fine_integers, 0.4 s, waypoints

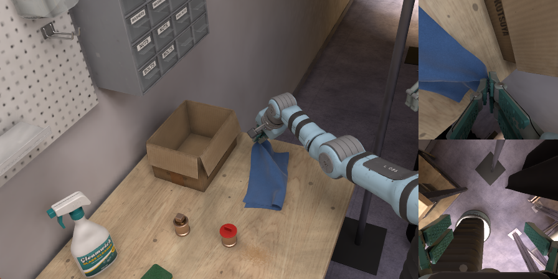R 553 -212 1054, 0 0 -100, 0 -100 0, 120. L 674 306 998, 52 8 -85, 81 28 52, 2. Camera -279 694 1855, 75 -17 -64, -30 -95 -10
55303,-21237,105420,-31413,8,22,11996,67434,30647,99796,15963,21796,5359,179

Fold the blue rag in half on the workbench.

55283,-21235,105430,-31419,17,23,12000,66905,29934,98912,15616,22078,5076,0
